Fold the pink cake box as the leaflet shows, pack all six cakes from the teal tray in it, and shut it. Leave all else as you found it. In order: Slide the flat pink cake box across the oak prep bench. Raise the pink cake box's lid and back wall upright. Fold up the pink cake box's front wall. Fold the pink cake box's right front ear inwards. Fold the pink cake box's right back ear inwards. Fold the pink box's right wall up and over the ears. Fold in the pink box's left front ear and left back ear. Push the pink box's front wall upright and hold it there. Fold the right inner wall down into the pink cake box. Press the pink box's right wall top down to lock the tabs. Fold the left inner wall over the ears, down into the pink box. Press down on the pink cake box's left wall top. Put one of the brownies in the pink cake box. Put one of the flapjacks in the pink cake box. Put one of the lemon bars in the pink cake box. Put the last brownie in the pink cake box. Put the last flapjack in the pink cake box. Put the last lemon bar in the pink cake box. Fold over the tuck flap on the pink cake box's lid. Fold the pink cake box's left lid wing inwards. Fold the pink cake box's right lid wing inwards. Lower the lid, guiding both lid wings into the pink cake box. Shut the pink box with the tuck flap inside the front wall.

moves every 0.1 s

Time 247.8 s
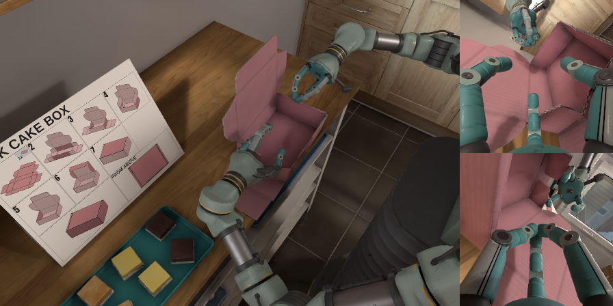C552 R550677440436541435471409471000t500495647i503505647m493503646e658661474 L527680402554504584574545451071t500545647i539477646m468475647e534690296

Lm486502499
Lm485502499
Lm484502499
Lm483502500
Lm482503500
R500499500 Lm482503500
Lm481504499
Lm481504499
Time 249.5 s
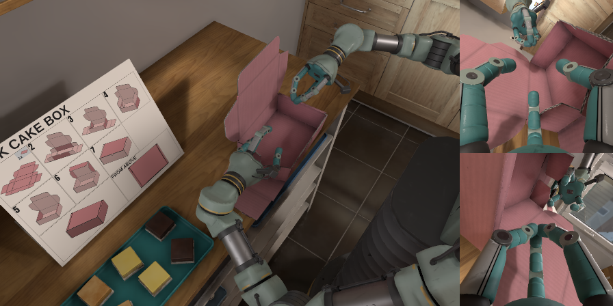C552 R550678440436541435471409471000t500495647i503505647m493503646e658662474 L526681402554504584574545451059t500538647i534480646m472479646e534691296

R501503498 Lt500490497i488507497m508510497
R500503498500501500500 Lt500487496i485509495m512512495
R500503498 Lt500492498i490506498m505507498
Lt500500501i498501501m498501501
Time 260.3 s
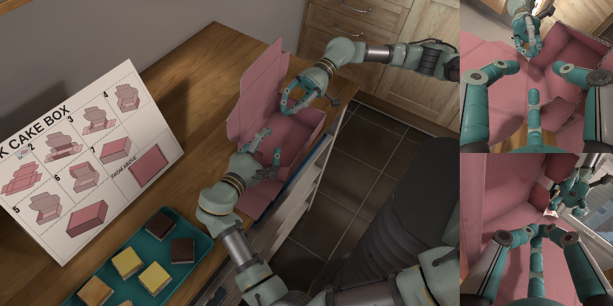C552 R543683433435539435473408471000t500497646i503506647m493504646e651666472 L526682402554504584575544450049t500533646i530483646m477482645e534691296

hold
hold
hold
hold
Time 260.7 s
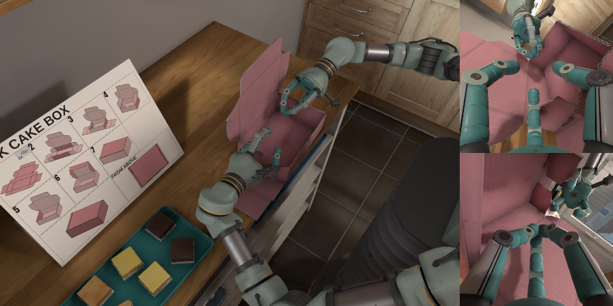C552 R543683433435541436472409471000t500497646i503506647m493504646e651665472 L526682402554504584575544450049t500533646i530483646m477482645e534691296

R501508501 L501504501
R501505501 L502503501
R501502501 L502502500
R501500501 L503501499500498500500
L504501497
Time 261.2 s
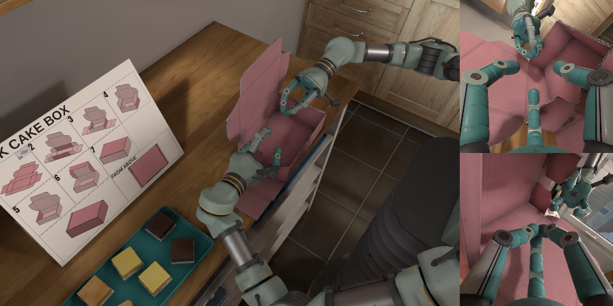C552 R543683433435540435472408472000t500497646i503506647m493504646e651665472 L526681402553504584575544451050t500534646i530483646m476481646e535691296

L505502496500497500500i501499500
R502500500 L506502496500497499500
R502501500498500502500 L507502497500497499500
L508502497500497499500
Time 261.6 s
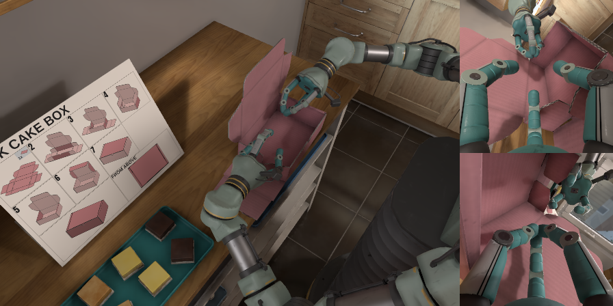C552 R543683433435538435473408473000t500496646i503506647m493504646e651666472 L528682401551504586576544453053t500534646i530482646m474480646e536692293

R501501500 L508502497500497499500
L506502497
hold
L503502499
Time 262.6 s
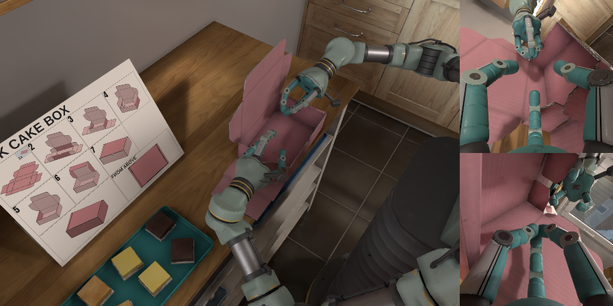C552 R543683433434538435473407473000t500496646i503506647m493504646e652666471 L529681400549503587578544455054t500535646i530482646m472481646e537693291

L501488499t500501500i501500500m496501500
L500490499m498500500
hold
hold
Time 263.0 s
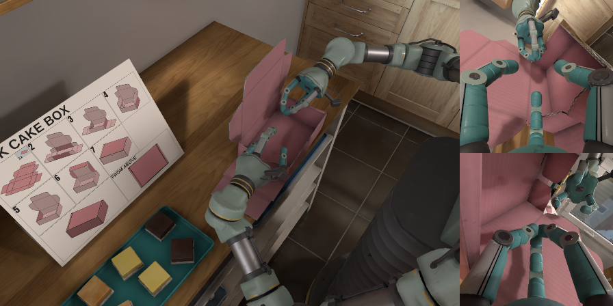C552 R543683433434538435473407473000t500496646i503506647m493504646e652666471 L529679400549503587578543455056t500536646i531482646m469482646e537692290

L501498499
hold
hold
L498499493500502507500t500496500i496502500m504502500
L494499487501504514500
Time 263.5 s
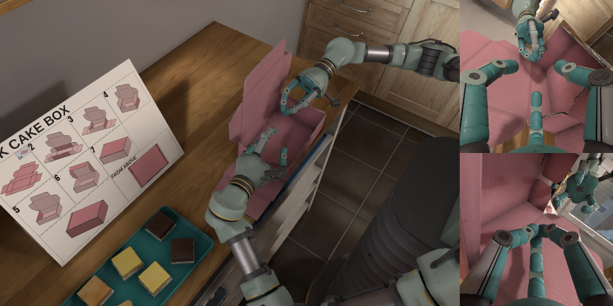C552 R543683433434538435473407473000t500496646i503506647m493504646e652666471 L529678400549503587578544455056t500536646i531482646m469482646e536692290

L491499481502506519500t500496500m504502500e488485494
L491499479502508521500t500496500i496502500m504502500
L491499479502508521500t500496500m504502500
L492500481502508522500t500496500i497502500m504502500
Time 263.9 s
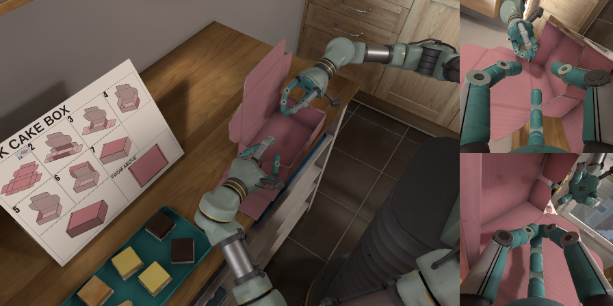C552 R543683433434538435473408473000t500496646i503506647m493504646e652666472 L526679393554514583562561450044t500530646i526485646m474485646e533687287

L493500482502508522500t500496500i497502500m504502500
L494500484502508521500t500496500i497502500m504502500
L495499486501508521500t500496500i497502500m504502500
L497499489501508521500t500496500i497502500m504502500
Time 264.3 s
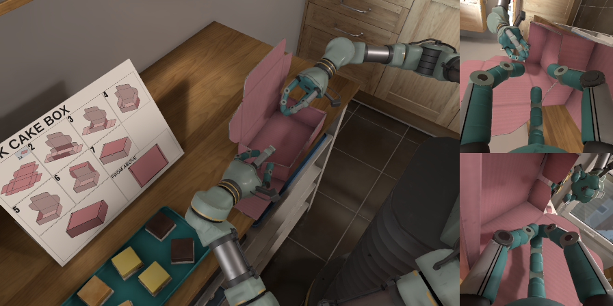C552 R543683433434538435473408473000t500496646i503506647m493504646e652666472 L524680388556525579541574447035t500525646i523487646m479487646e529681284

L498499491502508522500t500496500i497502500m504503500
L499500494502508522500t500496500i497502500m504503500
L500504495502508522500t500496500i497502500m504503500
L501507497502508521500t500496500i496502500m504502500
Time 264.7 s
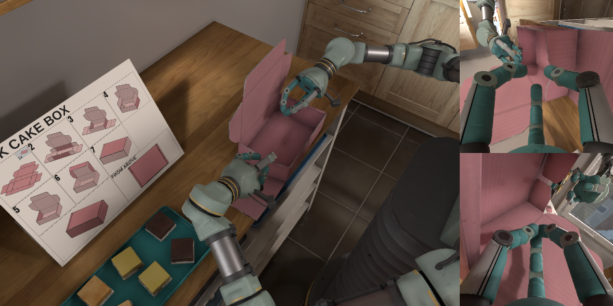C552 R543683433434538435473408473000t500496646i503506647m493504646e652666472 L523680385555537575517582446025t500520646i519489646m483490646e526676283

L502512497502508521500t500496500m504502500
L502515496502507521500t500496500i496502500m504502500
L502516496502507522500t500496500i496502500m504502500
L503516497502508522500t500496500m504503500
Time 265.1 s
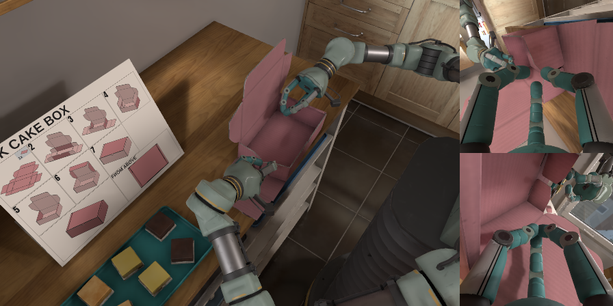C552 R543683433434538435473408473000t500496646i503506647m493504646e652666472 L523685384551549571493585447016t500515646i515491646m487493647e526673282

L502513498502508521500t500496500i496502500m504503500
L503511500501507520500t500496500i496502500m504503500
L506508505500505515500t500496500i496502500m505502500
L511507511t500496500i496502500m505502500
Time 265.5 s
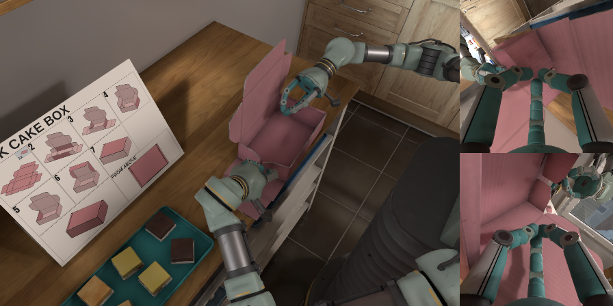C552 R543683433434538435473408473000t500496646i503506647m493504646e652666472 L524690384545557568473582450007t500511646i512493646m491495647e525672281

L516505520499501504500t500496500i496502500m505502500
L520504526498500502500t500496500i496503500
L521503528t500496500i496503500
L520503526498500501500i495503500
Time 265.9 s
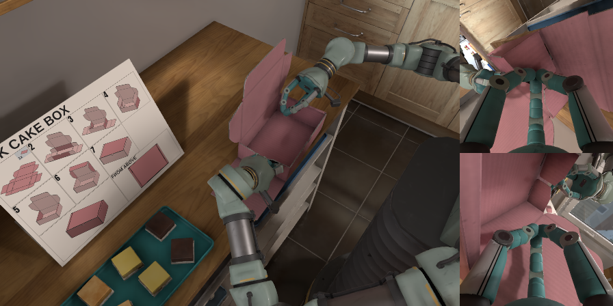C552 R543683433434538435473408473000t500496646i503506647m493504646e652666472 L528692390543561567467579449000t500508647i508495647m494496648e524673287

L519502522t500496498i495503498m506504497
L518500518t500488493i486508490m516510489
L515500512t500480488i478513482m524515481
L512499506t500474483i470517474m531519472
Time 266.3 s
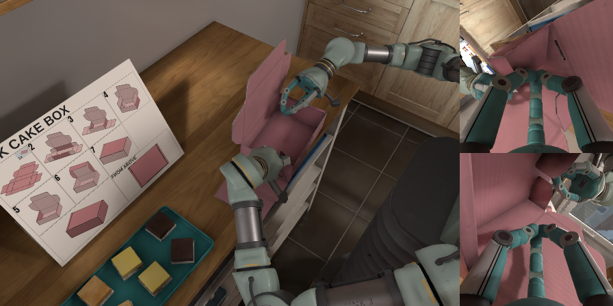C552 R543683433434538435473408473000t500496646i503506647m493504646e652666472 L534693397543562566467578448000t500506647i506497646m495496647e524675293

L510499501t500475483i471516475
L509499498
L509499496
L509499495
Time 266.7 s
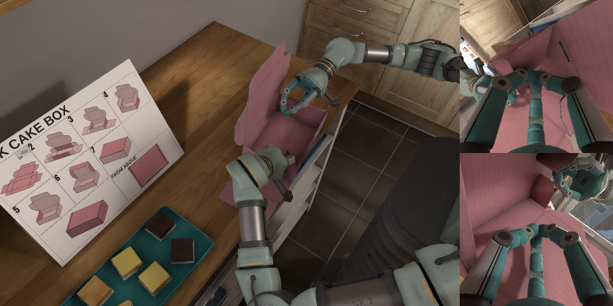C552 R543683433434538435473407473000t500496646i503506647m493504646e652666471 L537693398543562566467578448000t500505646i506497646m495496647e525676293

L508499496
hold
hold
hold
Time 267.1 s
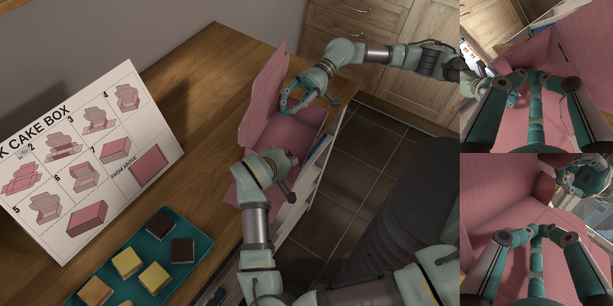C552 R543683433434538435473407473000t500496646i503506647m493504646e652667471 L539693397543562566467578448000t500505646i506497646m496496647e525676292

hold
R501502499
R501504499 L502499500
R501506499 L505499505500498500500
R501508499 L508500511500495500500
L510501514500493500500e505511511
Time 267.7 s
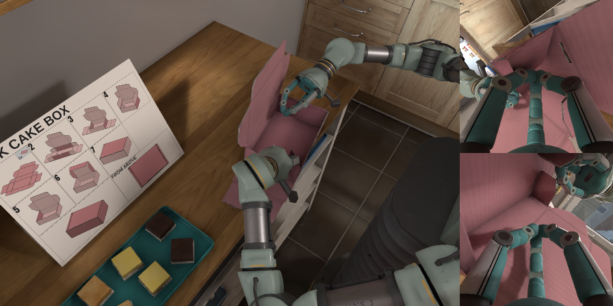C552 R543683433434538435473408473000t500497646i503506647m493504646e652666471 L539693397542562566467579447000t500505646i506497646m496496647e525677292

R501508500 L510501514500492500500
L509500512
L508500509500496500500
L507500506
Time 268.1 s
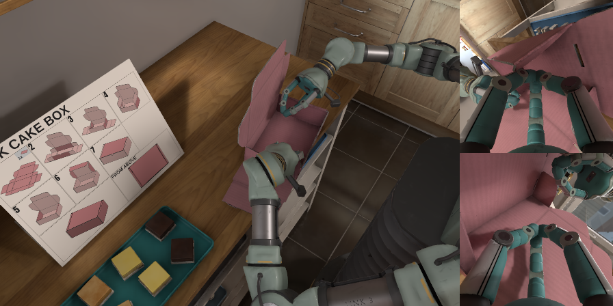C552 R543684433435540435472408472000t500497646i503506647m493504646e651666472 L542693402537562569471579445000t500505646i506497646m496496647e527680295

L508500505
L508500503
L508499501
hold
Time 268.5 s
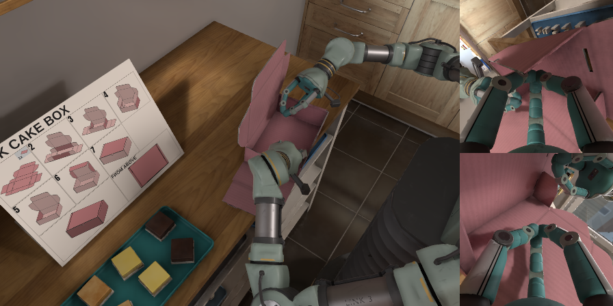C552 R543684433435540436472408471000t500497646i503506647m493504646e651666472 L544694403537562570472579445000t500505646i506497646m496496647e527681296

hold
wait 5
L501500501
hold
hold
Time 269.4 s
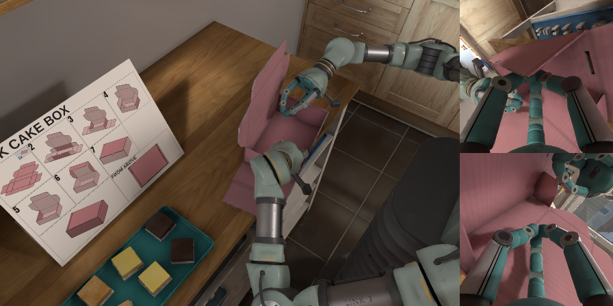C552 R543684433435540436472408471000t500497646i503506647m493504646e651666472 L545694403537562570472579445000t500505646i506497646m496496647e527681296

L496498503
L492495505
L491490505501500500500
L493484503503499499500
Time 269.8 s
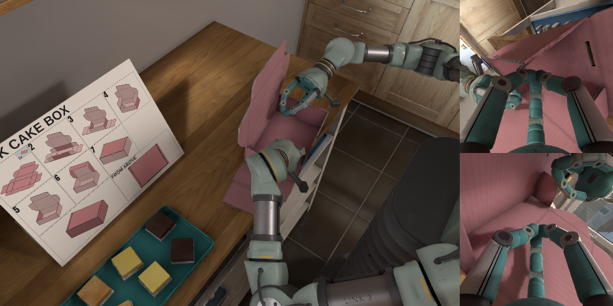C552 R543684433435540436472408471000t500497646i503506647m493504646e651666472 L543693404537562570472579445000t500505646i506497646m496496647e527680297

L495476500504500499500
L495470495505499498500
L494471490507498497500
L494475484509496496500
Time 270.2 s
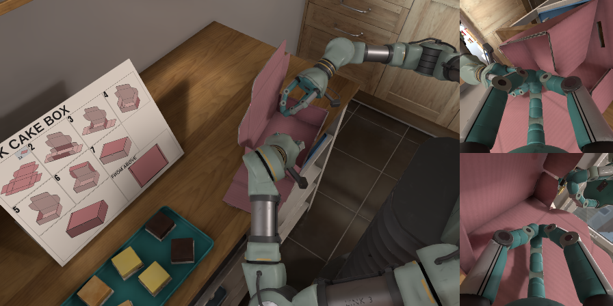C552 R543684433435540436472408471000t500497646i503506647m493504646e651666472 L541684403537557573474582449000t500505646i506497646m496496647e526678296

L495481474512494494500
L497485463514492494500
L500489451515491493500
L502491445514491494500
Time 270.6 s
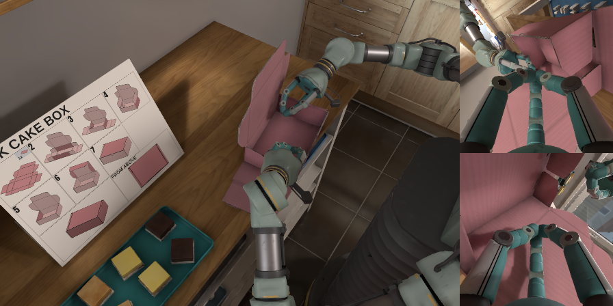C552 R543684433435540436472408471000t500497646i503506647m493504646e651666472 L540679393534544583483590459000t500505646i506497646m496496647e531683281

L503494457510494495500
L503497475506497498500
hold
hold
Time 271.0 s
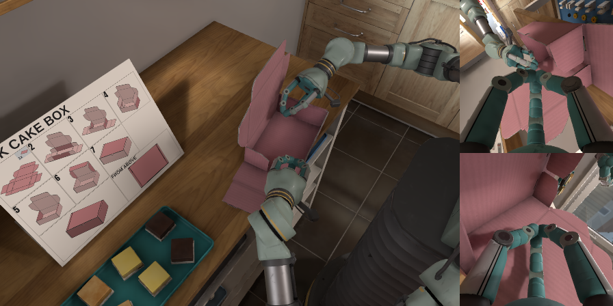C552 R543684433435540436472408471000t500497646i503506647m493504646e651666472 L541677382531535589488594467000t500505646i506497646m496496647e538685268

hold
hold
L505510481505497498500t500482487i477514480m525516478e515497469
L510520461510495497500t500506498i499501495m501502494e531490439
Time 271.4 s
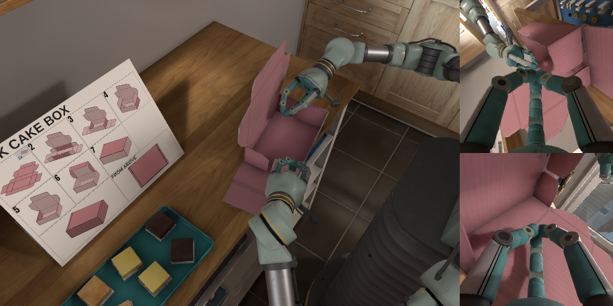C552 R543684433435540436472408472000t500497646i503506647m493504646e651666472 L541678381531534589489594468000t500505646i506497646m495496647e539685266

L515529449515493496500t500531502i525486501m478488500e545486423
L517531448517492496500t500542501i531481502m466481501e552489430
L514533456517491495500t500535501i535479502
L510534463517490495500t500520499i522487500m476486500
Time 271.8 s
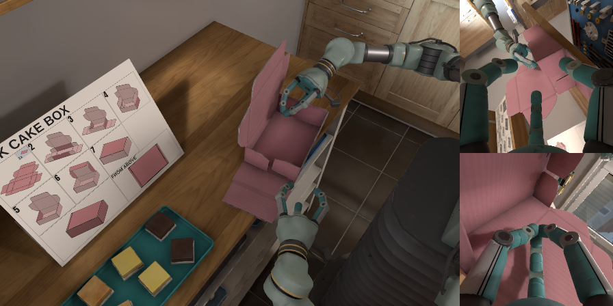C552 R543684433435540436472408471000t500497646i503506647m493504646e651666472 L546689364524514596496599487069t500546647i536479647m466480648e555682243

L506536472516491496500
L503538480515492496500m493496499
L500540489513494497500
L499542495512496498500
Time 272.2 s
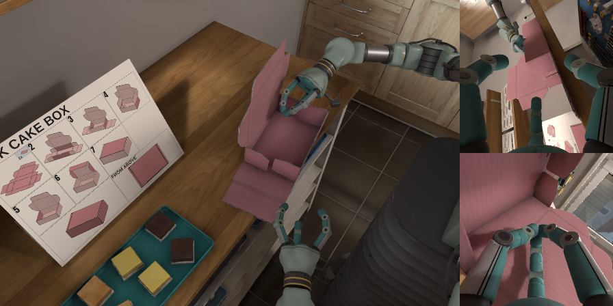C552 R543684433435540436472408471000t500497646i503506647m493504646e651666472 L547701357515497599501600503084t500550647i543475647m457475647e576696241

L498540498510497499500
L498537499510497499500
L496531501508498499500
L495526503506499499500
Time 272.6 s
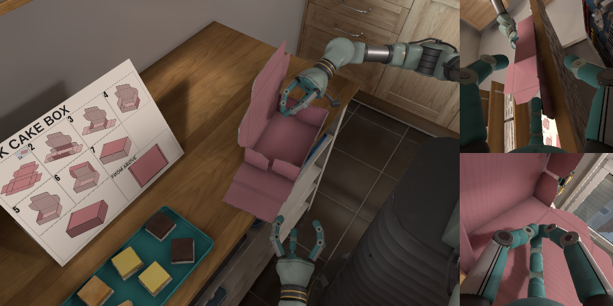C552 R543684433435540436472408471000t500497646i503506647m493504646e651666472 L546711357513487598502599513084t500550647i543475647m457475647e586705249

L493519505
L491512506502500500500
L489506506502500500500
L487502507
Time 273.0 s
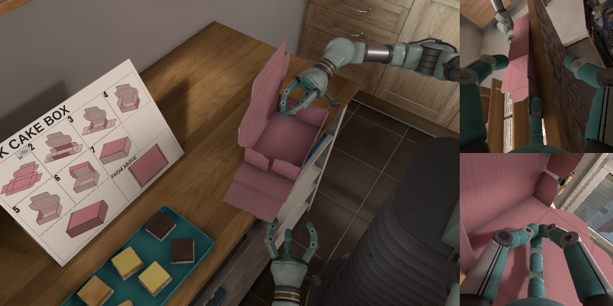C552 R543684433435540436472408471000t500497646i503506647m493504646e651666472 L543716358512483598502599517084t500550647i543475647m457475647e585709254

L485499508
L483498509
L486497508
hold
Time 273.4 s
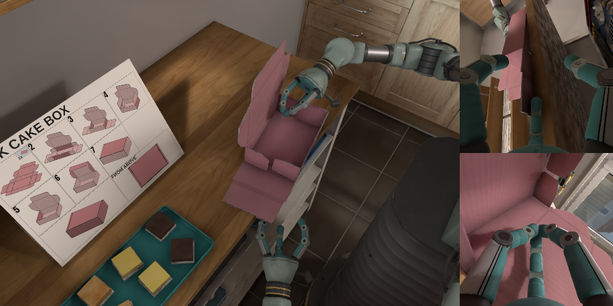C552 R543684433435540436472408471000t500497646i503506647m493504646e651666472 L537716361513482598502598517084t500550647i543475647m457475647e581709258

hold
hold
hold
L501492499499502500500
L500484499498504500500
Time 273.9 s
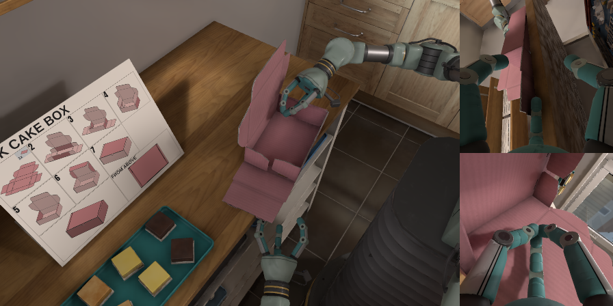C552 R543684433435540436472408471000t500497646i503506647m493504646e651666472 L537715361513483598502599517084t500550647i543475647m457475647e580709258

L500478498498506501500
L500476499498507501500e483490493
L500474499497507501500
L499473500496507501500
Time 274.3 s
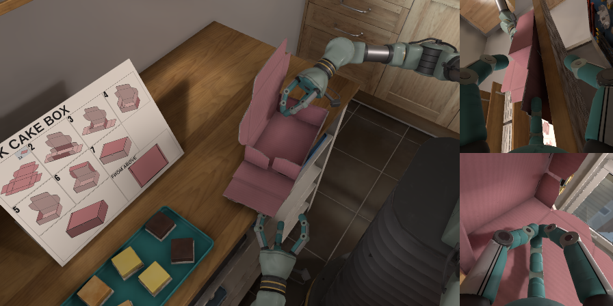C552 R543684433435540436472408471000t500497646i503506647m493504646e651666472 L537709361520486597503599514084t500550647i543475647m456475647e574706255

L499472501495508501500
L500471502493510502500
L501471503492511502500
L502471504491511503500
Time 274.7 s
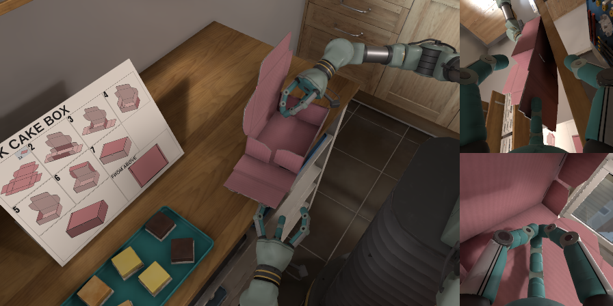C552 R543685433435540435472408472000t500496646i503506647m493504646e651666471 L537699361531494595502600506084t500550647i543475647m457475647e565699252

L501471508491511503500
L499471512491511504500
L497472517492511504500
L494475519493510504500
